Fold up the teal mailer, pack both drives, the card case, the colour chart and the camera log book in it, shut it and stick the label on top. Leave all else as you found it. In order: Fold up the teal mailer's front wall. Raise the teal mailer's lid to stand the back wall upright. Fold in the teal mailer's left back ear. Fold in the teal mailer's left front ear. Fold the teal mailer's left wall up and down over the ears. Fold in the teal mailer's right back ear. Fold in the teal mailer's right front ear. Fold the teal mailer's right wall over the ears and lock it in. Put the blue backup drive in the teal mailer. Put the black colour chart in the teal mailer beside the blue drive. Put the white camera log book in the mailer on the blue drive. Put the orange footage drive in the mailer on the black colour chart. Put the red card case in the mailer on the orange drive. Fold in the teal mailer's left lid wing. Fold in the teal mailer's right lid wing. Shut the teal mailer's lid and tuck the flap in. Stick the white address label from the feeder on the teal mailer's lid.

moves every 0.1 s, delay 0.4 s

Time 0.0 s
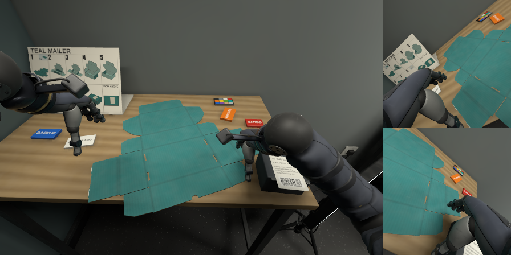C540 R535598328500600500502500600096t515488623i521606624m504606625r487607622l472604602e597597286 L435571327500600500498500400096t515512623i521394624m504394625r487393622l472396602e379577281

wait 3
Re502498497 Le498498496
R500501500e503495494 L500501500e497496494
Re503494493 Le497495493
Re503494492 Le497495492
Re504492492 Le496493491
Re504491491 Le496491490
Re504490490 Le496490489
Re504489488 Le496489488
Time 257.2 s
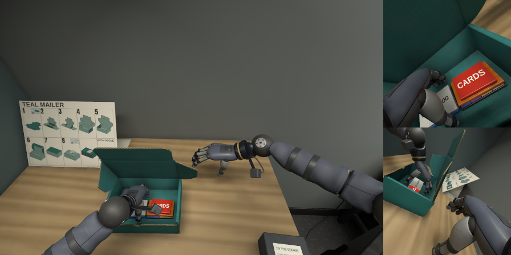C540 R512635348463593507409463517088t515495624i521598625m504599625r488598622l473598606e604588286 L453660324500600501499501400084t512501625i521405626m504399625r488401622l472401605e395622242

R500500500 L500508501m500501500
hold
L500510500
L500499500
hold
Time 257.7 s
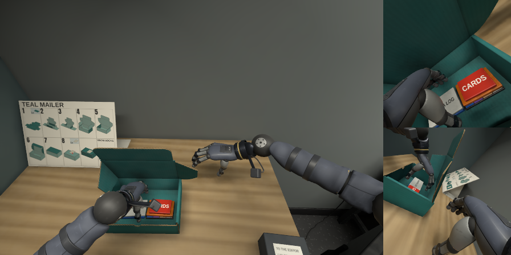C540 R512635348463593507409463517088t515495624i521598625m504599625r488598622l473598606e604588286 L453652323500600501499501400088t515504624i521402625m504401626r488401622l472401605e395622244

R500500500
R500500502 L500501502 B499500500
R500500503 L500501504 B497500500
R500500505 L500500505 B495500500
R500500506 L501499505 B493500500
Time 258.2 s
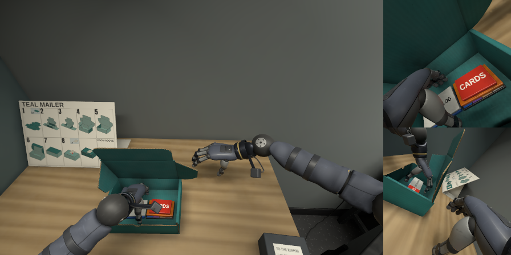C540 R512635348463593507409463517088t515495624i521598625m504599625r488598622l473598606e604588286 L453657323500600500499500400088t515505624i521401625m504402626r488401622l472401605e395622243

R500500507 L500500507 B491500500
R501500509 L500501509 B490500500
R500500511 L500500511 B489500500
R500500513 L500500512 B488500500
R500500513 L500500513 B486500500
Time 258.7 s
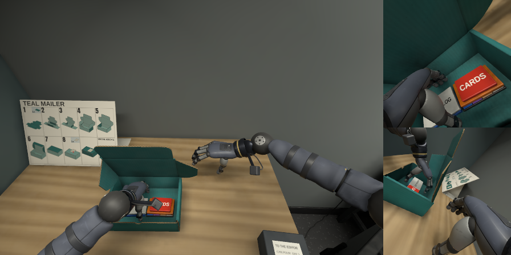C540 R512635351463593507409463517088t515495624i521598625m504599625r488598622l473598606e603588287 L453657326500600500499500400088t515505624i521401625m504402626r488401622l472401605e396623245

R500500514 L501499514 B485500501
R501500514 L501500514 B485500501
R501500515 L500500516 B485500500
R501500516 L500500517 B484500500
R500500517 L501500517 B483500500
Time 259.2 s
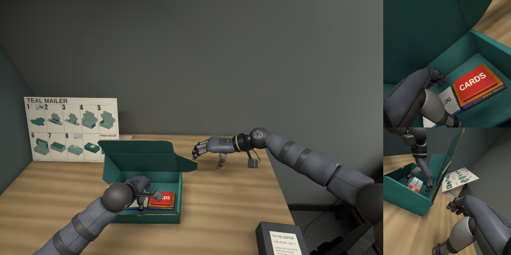C540 R512635357463593507409463517088t515495624i521598625m504599625r488598622l473598606e599589290 L453657332500600500499500400088t515505624i521401625m504402626r488401622l472401605e398623249

R500500516 L501500515 B483500500
R500499515 L500499515 B484500500
R500500515 L500499515 B484500500
R501501516e487495509 L500500516 B484500500
R501500515 L500500515 B485500500
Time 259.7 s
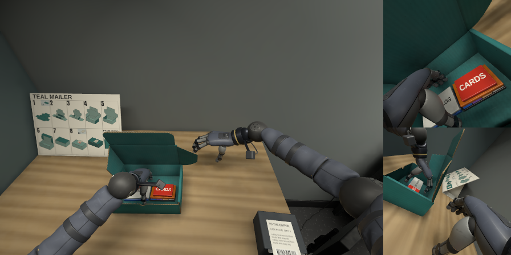C540 R513635366463593507409463517088t515495624i521598625m504599625r488598622l473598606e592589294 L454657341500600500499500400088t515505624i521401625m504402626r488401622l472401605e401623256

R500499513 L500500513 B486500500
R500500512 L501500512 B488500500
R500500511 L501500511 B489500500
R500500510 L500500510 B490500500
R501501509 L500500508 B491500500
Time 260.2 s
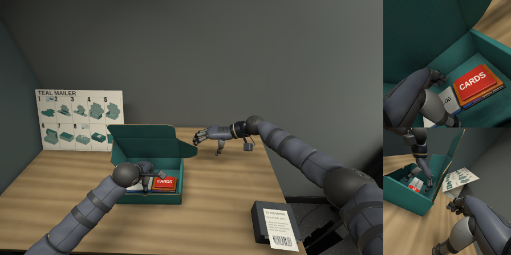C540 R513635374463593507409463517088t515495624i521598625m504599625r488598622l473598606e585587299 L454657349500600500499500400088t515505624i521401625m504402626r488401622l472401605e404622262

R500500507 L500500506 B493500500
R500500505 L500500505 B495500500
R500500503 L500500504 B496500500
R500500502
hold
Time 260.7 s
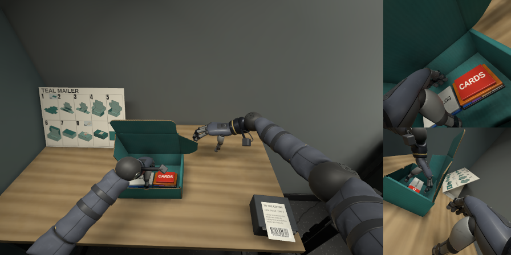C540 R513635380463593507409463517088t515495624i521598625m504599625r488598622l473598606e578586302 L454657354500600500499500400088t515505624i521401625m504402626r488401622l472401605e407622265

hold
hold
L500495500t500495500i500507500m500504499r500505500l500504502
L501489499
L502481499t500495500m500505500r500505500l500504502
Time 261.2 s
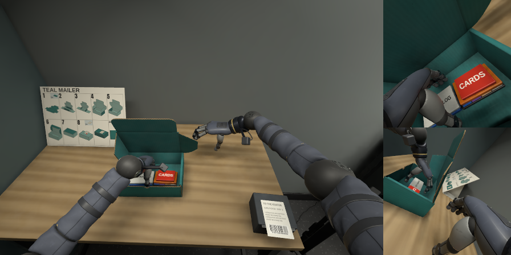C540 R513635381463593507409463517088t515495624i521598625m504599625r488598622l473598606e575586303 L454657356500600500499500400088t515505624i521401625m504402626r488401622l472401605e407622266

L503476498t500497500i500502500m500502500r500503500
L503474498t500490501i500506501m500504501
L503474497t500499500i500501500m500502500
L503475493i500499500
L504476489502500500500
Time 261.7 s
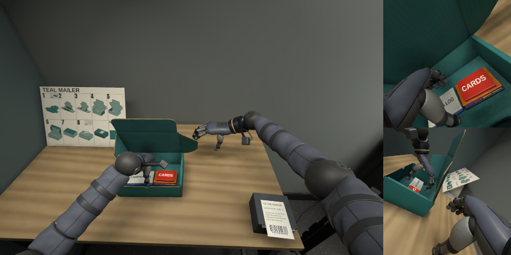C540 R513635381463593507409463517088t515495624i521598625m504599625r488598622l473598606e575586303 L454651355500600500500500400077t515499624i521408625m504406625r488407622l472406607e407621267

L505476484503500500500
L507477480504500500500
L507477480505500500500
L506476483504501500500
L506474487504500500500
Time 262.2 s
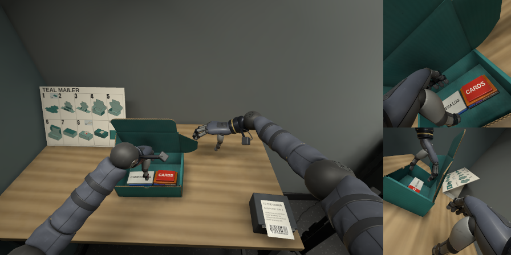C540 R513635381463593507409463517088t515495624i521598625m504599625r488598622l473598606e575586303 L456637351500600502499502400073t515497624i521409625m504409625r488408622l472406608e406619269

L508471490504500500500
L510470490504500500500
L510468491504500500500
L510467492504500500500e507491519
L509466494504500500500
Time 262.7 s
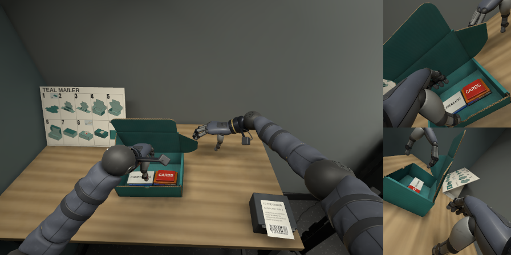C540 R513635381463593507409463517088t515495624i521598625m504599625r488598622l473598606e575586303 L460624343500599511499511401074t515498624i521409625m504409625r488408622l472406608e405619268

L509467496503500500500
L509468497503500500500
L509469499503501500500
L509470501503501500500
L509470504502500500500
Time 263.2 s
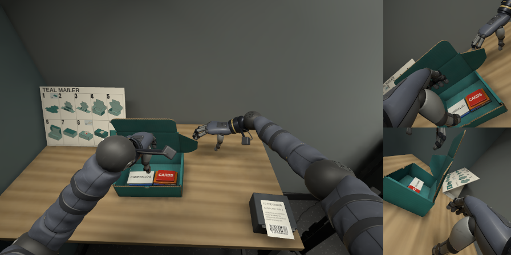C540 R513635381463593507409463517088t515495624i521598625m504599625r488598622l473598606e575586303 L465606339500598519500519402074t515498624i521409625m504409625r488408622l472406608e409616277

L508471506502500500500
L507475509e506479521
L505479511502500501500
R500498499 L503485513e500484512
R499497499 L502492515
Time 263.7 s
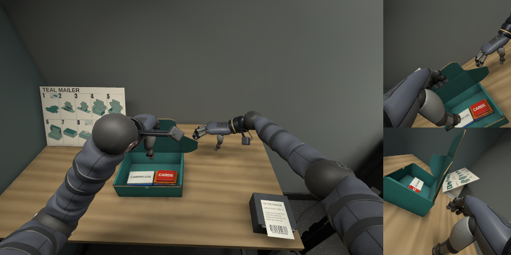C540 R513635381463593507409463517088t515495624i521598625m504599625r488598622l473598606e575586303 L470590340501597524499524403074t515498624i521409625m504409625r488408622l472406608e417609289

R500497498 L501495519
R500496498 L501497522501500499500
R500495498 L502498523
R500494497 L502499521
R500493496 L501500516
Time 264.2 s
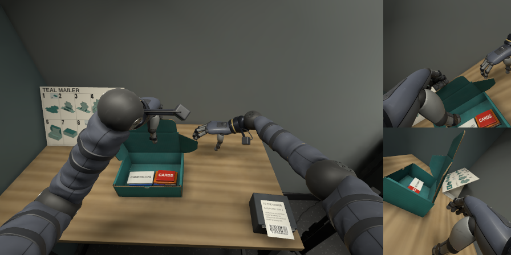C540 R513634380463593507409463517088t515495624i521598625m504599625r488598622l473598606e576585303 L472582347500597526499526403074t515498624i521409625m504409625r488408622l472406608e419601297

R500492496 L500502510
R500492497 L500505507
R500492497 L499509505
R500493496 L499513505
R500493496 L499515504
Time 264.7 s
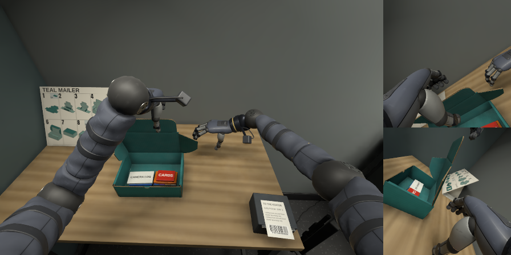C540 R513631379464593507409463517088t515495624i521598625m504599625r488598622l473598606e579585302 L473581358500597526499526403074t515498624i521409625m504409625r488408622l472406608e420598299

R500494497 L500515503
R500495498 L500514502
R500497499 L500511501
R500498499 L500507501
hold
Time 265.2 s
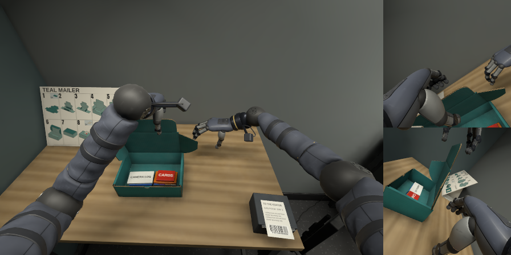C540 R513627377463593507409463517088t515495624i521598625m504599625r488598622l473598606e583584301 L472587360500596526499526404074t515498624i521409625m504409625r488408622l472406608e419601296

L500501500
L500500500
hold
hold
hold
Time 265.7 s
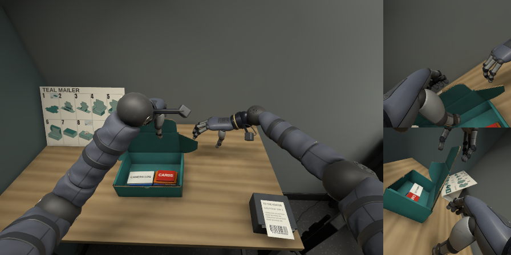C540 R513626377463593507409463517088t515495624i521598625m504599625r488598622l473598606e584584300 L472591361501596527499527404074t515498624i521409625m504409625r488408622l472406608e419604294

R500499499 L500499499
R500499498 L500498498
hold
R500500499
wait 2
L500500500500501500500t500495500i500506500m500505500r500505500l500504502
L500500500500502500500
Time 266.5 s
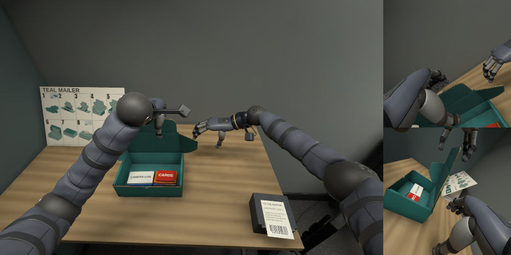C540 R513626376463593507409463517088t515495624i521598625m504599625r488598622l473598606e584584300 L472591361501596527499527404074t515498624i521409625m504409625r488408622l472406608e419604294

L500500500500503500500t500495500i500506500m500505500r500505500l500504501
L500500500500504500500t500495500i500505500m500505500r500505500l500506500
L500500500500504500500t500496500i500505500m500505500r500505500
L501500501t500496500i500505500m500505500r500505500l500505500
L501500501500501500500t500496500i500505500m500505500r500505500l500506500
Lt500496500i500505500m500505500r500505500l500506500
Lt500496500i500505500m500505500r500505500l500506500
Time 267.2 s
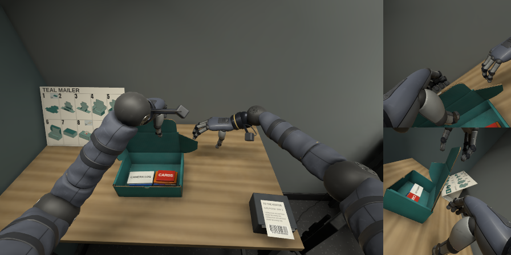C540 R513626376463593507409463517088t515495624i521598625m504599625r488598622l473598606e584584300 L472591361502596526495526404062t515492624i521416625m504415625r488414622l472412609e418604294

Lt500496500i500505500m500505500r500505500l500506500
Lt500496500i500505500m500505500r500505500l500506500
Lt500496500i500505500m500505500r500505500l500506500
Lt500496500i500505500m500505500r500505500l500505500
Lt500495500i500505500m500505500r500505500l500505500
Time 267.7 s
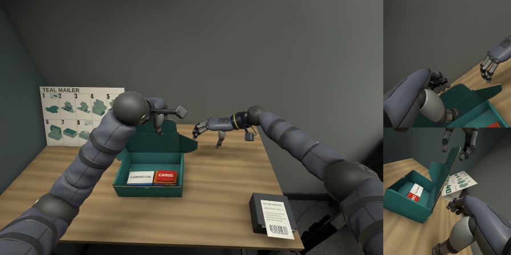C540 R513626376463593507409463517088t515495624i521598625m504599625r488598622l473598606e584584300 L473591361502596526493526404047t515486624i521424625m504423625r488422622l472422609e417604294

Lt500495500i500505500m500505500r500505500l500505500
Lt500495500i500505500m500505500r500505500l500505500
Lt500495500i500505500m500505500r500505500l500505500
Lt500495500i500505500m500505500r500505500l500505500
Lt500495500i500505500m500505500r500505500l500505500
